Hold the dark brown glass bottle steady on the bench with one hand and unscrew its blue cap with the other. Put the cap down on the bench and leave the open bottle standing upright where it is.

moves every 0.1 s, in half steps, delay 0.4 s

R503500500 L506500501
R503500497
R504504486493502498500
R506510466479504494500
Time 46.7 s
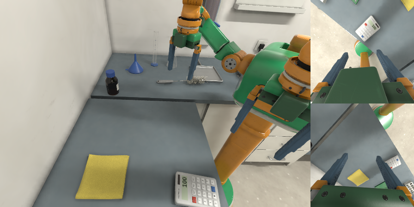C541 R525569370500600500572500430080e543531413 L557567296500600499429501570080e604528299

R507516442467506488500
R506516420455510483500
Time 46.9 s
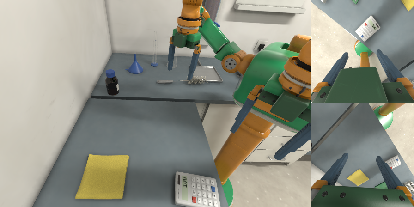C541 R525569370500600500572500430080e543531413 L557567296500600499429501570080e604528299

R506510401443516475500 L503502500
R505494387430522470500
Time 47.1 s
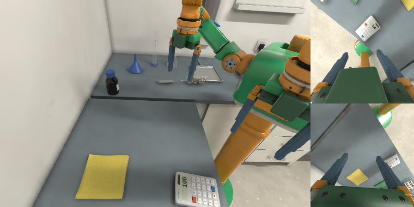C541 R525570367502600494571494429080e542532413 L557567296500600499429501570080e604528299

R498474382422530463500
R483452386415540454500
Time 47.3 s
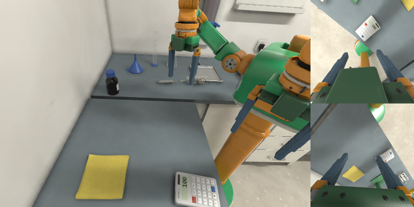C541 R525572359507597479568480429080e541535414 L557567296500600499429501570080e604528299

R458430400410552445500
R424412428408562436500
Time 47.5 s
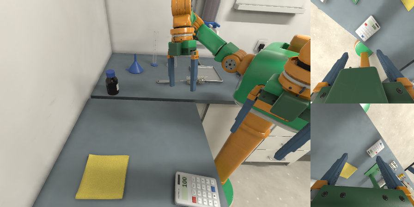C541 R525572347515588455559456432080e539541415 L557568296500600499429501570080e604529299

R388408466407570429500e514602517
R355424514407576426500e528598518
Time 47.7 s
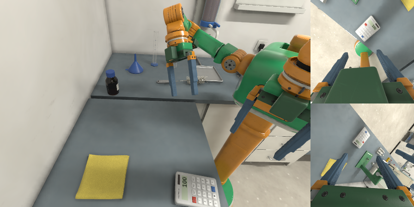C541 R524569338519575436547436439080e538544415 L557568296500600499429501570080e604529299

R328454568412584422500e542596519
R319490620415588420500e550588516
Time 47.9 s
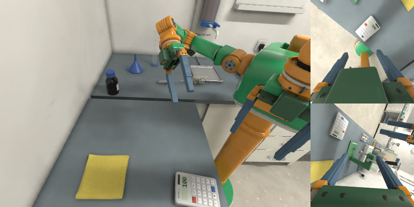C541 R516559326514537408512407464080e537558418 L557567296500600499429501570080e604528299

R325536664420590423500e558578514
R347582698427592425500
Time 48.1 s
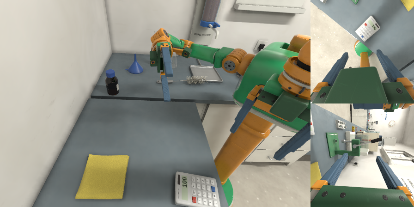C541 R501551327494503400480402498080e539568420 L556568296500600499429501570080e604528299

R384618717434590430500
R426642723441588435500
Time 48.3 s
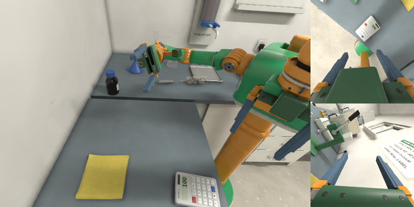C541 R482549338461480410459417536080e545577421 L556568296500600499429501570080e604529299

R468650712450582443500
R505646691461576450500
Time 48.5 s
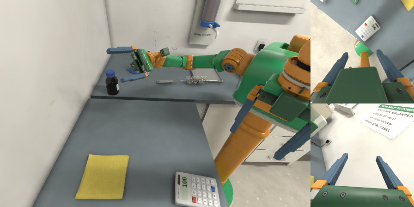C541 R465557359430474434457443569080e551585423 L557567297500600499429501570080e604528299

R531634665468568459500
R543610633475556466500
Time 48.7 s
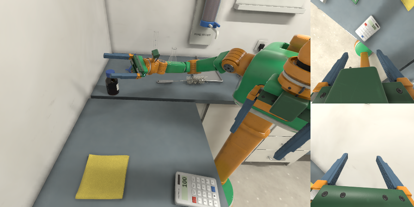C541 R458568377412478457467463587080e555588423 L557568297500600499429501570080e604528299

R541582596482542476500
R533554561490528482500
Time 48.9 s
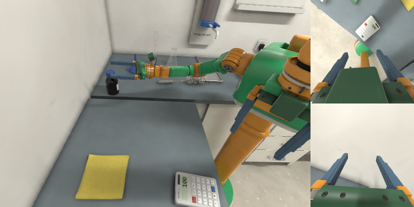C541 R456587403400495492493487599080e565593423 L557568296500600499429501570080e604529299

R517524527495514491500
R508506509
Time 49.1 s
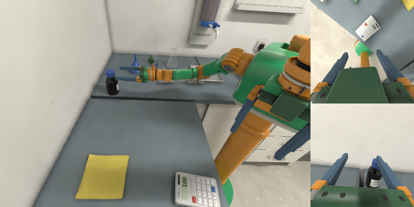C541 R461599417401507512512497599080e570596423 L557568296500600499429501570080e604529299

hold
R503498500500502500500
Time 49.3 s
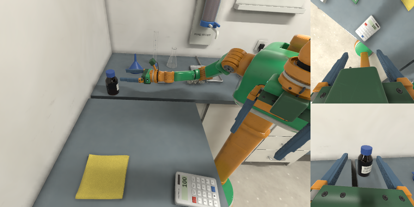C541 R464605423403513521521499598080e571596423 L557568296500600499429501570080e604529299

hold
R498506501500500497500
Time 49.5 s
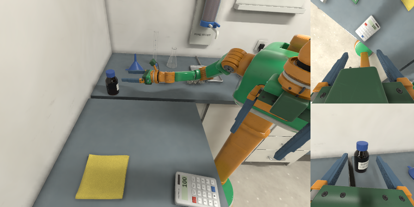C541 R465606425404516524524500597080e572597423 L557568296500600499429501570080e604529299

R491520502499500496500
R478538502498500491500
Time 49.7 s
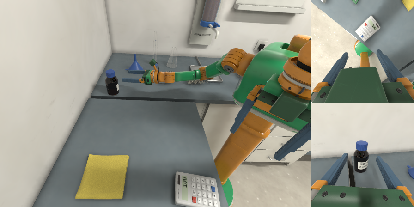C541 R465606425404516524525500597080e572597423 L557568296500600499429501570080e604529299

R469558503496500485500
R461562504496500483500
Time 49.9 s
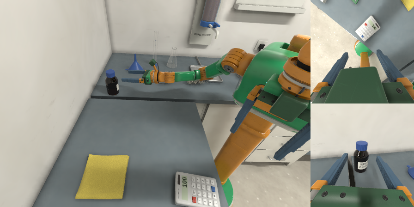C541 R464607426405517525525500597080e572596423 L557568296500600499429501570080e604529299

R458554506496500485500
R456540510498500491500 L506500501
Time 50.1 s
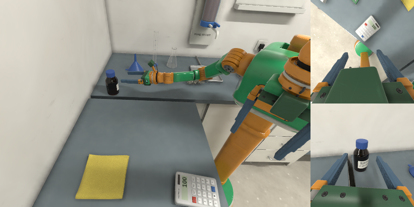C541 R463610426405518525525500597080e571597422 L557568296500600499429501570080e604529299

R455526512
R452518511
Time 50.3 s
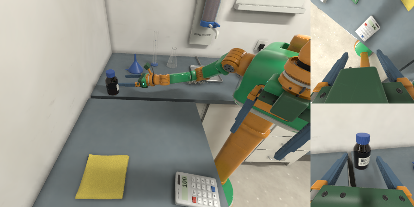C541 R459616426406524525525500597080e567597421 L557568296500600499429501570080e604529299

R451514513
R455510512
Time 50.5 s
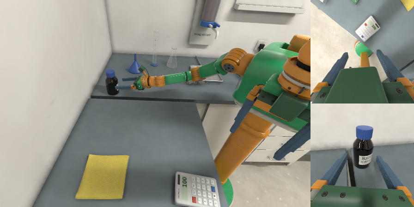C541 R454622427407528524525500597080e561596420 L556568296500600499429501570080e604529299

R463504512501500502500
R478504505500500500500
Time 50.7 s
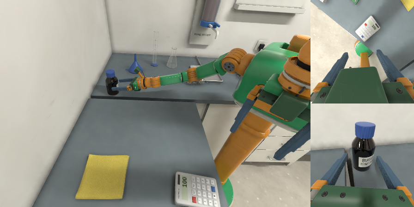C541 R447625429407529525526500597080e553595415 L557567296500600499429501570080e604528299

hold
hold
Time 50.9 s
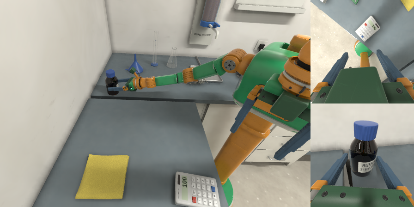C541 R442626431407529524526500597080e546594410 L557567296500600499429501570080e604528299

R506496501500500500460
R506496501500500500460
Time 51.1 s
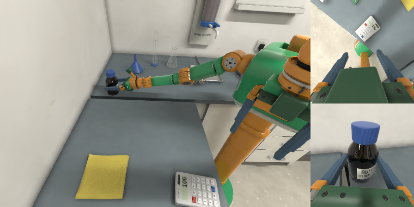C541 R439627431407529524526500597080e541592405 L556567296500600499429501570080e604528299

R504498499500500500460
R504498499500500500490
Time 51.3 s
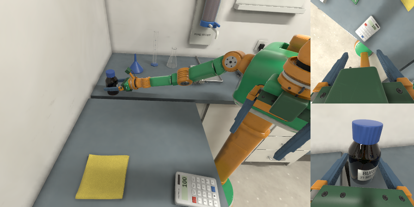C541 R438627431408529524525500597080e541592405 L556567296500600499429501570080e604528299

R506498498500500500490
R504498499500500500490
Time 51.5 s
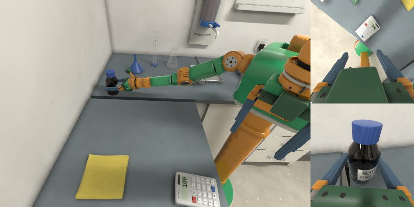C541 R439627431408529524525500597070e541592405 L557567296500600499429501570080e604528299

hold
hold
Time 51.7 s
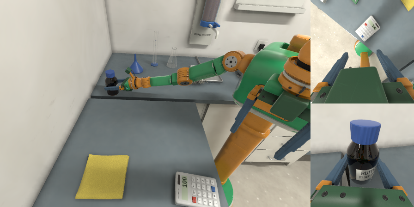C541 R438627431408529524525500597070e541592404 L557567296500600499429501570080e604528299

hold
hold
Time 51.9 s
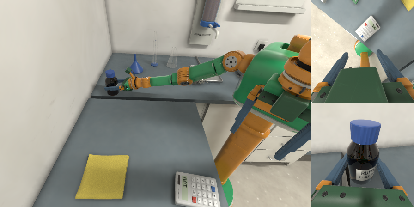C541 R438627431408529524525500597070e541592404 L557567296500600499429501570080e604528299

R504496499
R504486499e500488500 L504488502e498490501
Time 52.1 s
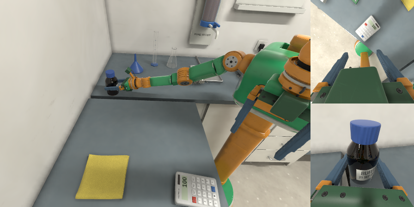C541 R438627431408529524525500597070e541592404 L557567296500600499429501570080e604528299

R504470499e499472498 L506472501e498472501
R507452499e500460503 L507458499e497462505
R509444498e502456506 L507454499e494460508
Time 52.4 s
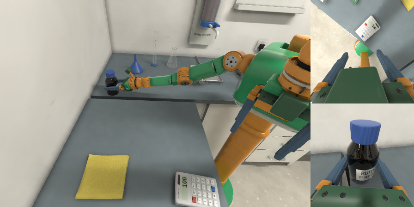C541 R438627431408529524525500597070e541592404 L557567296500600499429501570080e604528299

R509452498e497456497 L507462499e497460503
R507468499e494468492 L506476501e499472498
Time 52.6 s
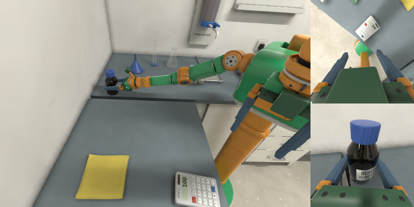C541 R438625431408530524525500597070e541589405 L556565297500600499429501570080e604526299

hold
L506500501
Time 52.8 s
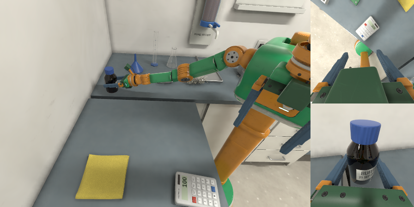C541 R438620431408530524525500597070e541585405 L556559296500600499429501570080e604521299

hold
hold
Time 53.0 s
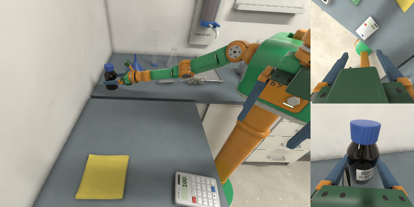C541 R438616431408529524525500597070e541581405 L557556296500600499429501570080e604517299

R507492499
R513492500 L507502502
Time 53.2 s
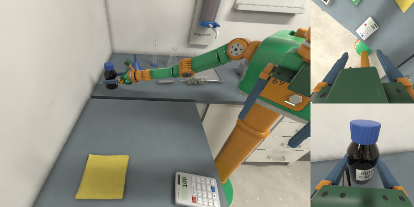C541 R438616431408530524525500597070e541580405 L556556296500600499429501570080e604517298

R529494494 L505506506
R547496482500498500500 L503514513
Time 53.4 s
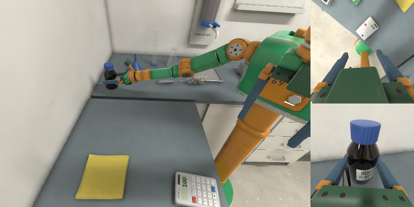C541 R438617431408530524525500597070e541581405 L556556296501600499429501570080e604517299

R566498461500494500500 L501520523500504500500
R575496437498486501500 L500528531500508500500
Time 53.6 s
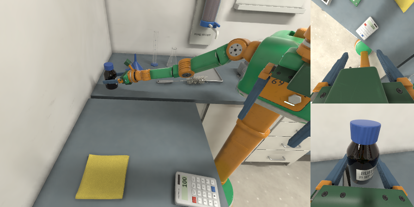C541 R439616431408530524525500597070e542581406 L556556297500600499429501570080e604517299

R570496415498474501500 L497534537501510502500
R562496399500464500500 L493540542501514502500
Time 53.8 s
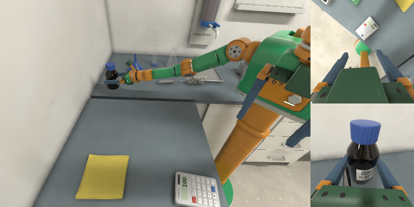C541 R443616430408530524525500597070e548583411 L556558298501600499429501570080e604517298

R555496391501460502500 L490544547501516502500
R554498390500462503500 L487546550501516502496
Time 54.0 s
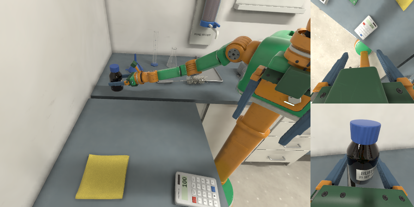C541 R450616423407530520521500598070e556585416 L555560301501600499431502572080e604518298

R555496391498462501500 L488548551501516502500
R558494392500462500500 L490548550501516502500
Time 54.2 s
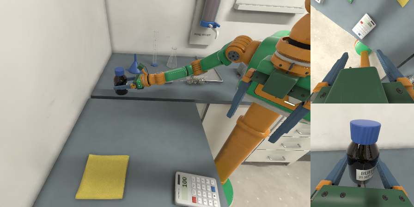C541 R455616416405530512512500599070e560586418 L555563304501600499433501574080e604518297

R565494394500462500500 L490548547501516502500
R569496396498462501500 L492546543501514502500
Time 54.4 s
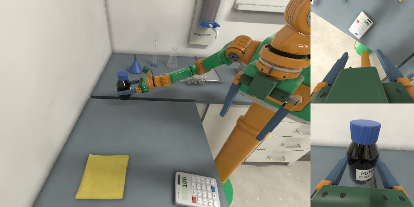C541 R462616401404529496495500600070e566586421 L553570311501600499439501579076e601521298

R573496400498462501500 L494542536501514502500
R575496406498460501500 L496538529501516502496
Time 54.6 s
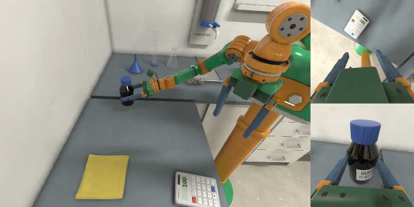C541 R468616390406530483482500598070e569585422 L551575316501600499444501583076e599523300

R579496411498454501500 L498532520501516502500
R581496416498450501500 L500524513501516502500
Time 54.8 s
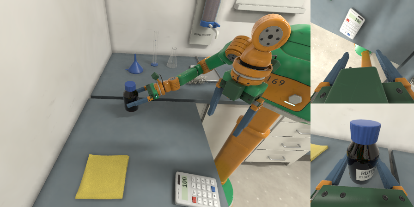C541 R473616382408530474473500596070e570585423 L550579320501600499447501585076e598524301

R585496421501450502500 L502512506501516502500
R588496424501448502500 L503504500498516501497
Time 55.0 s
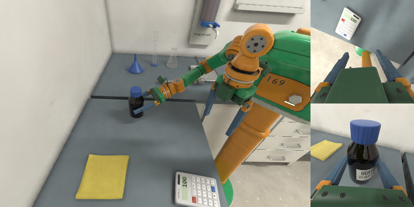C541 R482616369414530459457500590070e573584424 L549584324501600499453501588072e596527303

R592496426498448501500 L504500499498516501500
R597498429498448501500 L503500500500514500500
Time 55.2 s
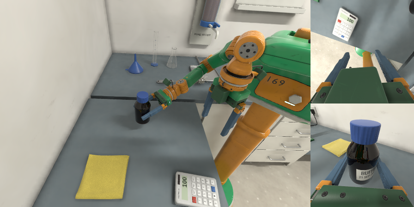C541 R491616360422529444442500581070e574582426 L549587326501600499459501591072e595529304

R601498434500448500500 L503500500500514500500
R605496436500448500500 L504500499500516500500
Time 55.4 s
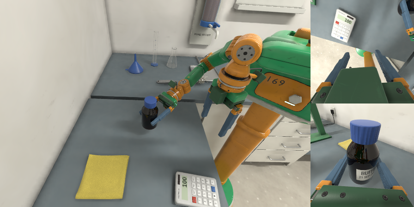C541 R497616354430530435431500573070e574581426 L549588326500600500463501593069e595529304

R605496439498448501500e457486499 L506500501501516502500
R605496439498448501500e448490491 L506500501501514502496
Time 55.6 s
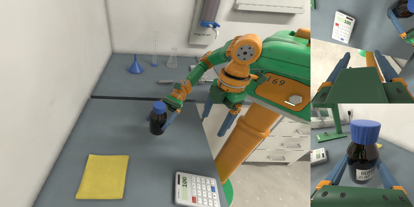C541 R507616346444529423419500559070e573580427 L549588326500600499468501595069e595529304

R602498441498448501500 L504500499500516500500
R594504447501450502500 L504500499500516500500
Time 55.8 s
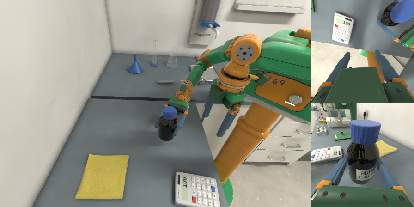C541 R520616338463530412408500539070e570578428 L548588326500600499475501597069e595530304

R582514458501458502500 L503502500500516500500
R562524469500470500500 L503506500500516500500
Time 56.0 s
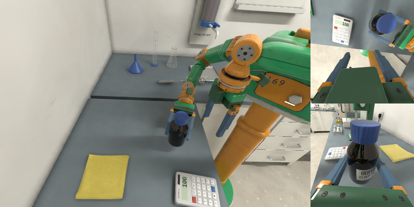C541 R531616331479529407402500522070e565577427 L549588326500600499480500598065e595530303

R534536485500486500500 L504516502500514500500
R512540495 L506526501500514500500
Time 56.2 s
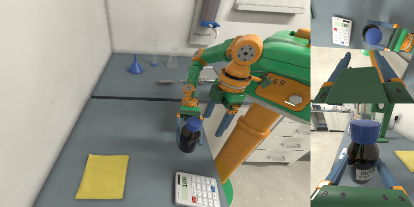C541 R538616326492529405400500508070e562577426 L549588326500600499485501599065e595530303

R504536499 L506538501500516500500
R503524500 L503540500500514500500
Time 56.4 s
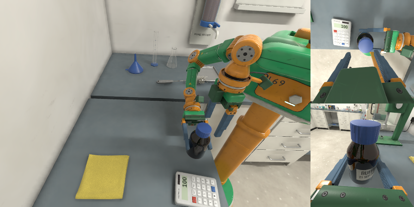C541 R547619321507529405400500493070e556579422 L548588326500600499492501600065e595530303

L503528500
R501502502 L504514499
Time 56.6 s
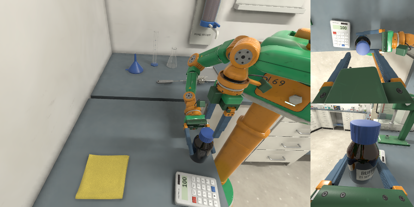C541 R548623321509529405400501491070e557581421 L548590326500600499496501600065e595531303

hold
hold
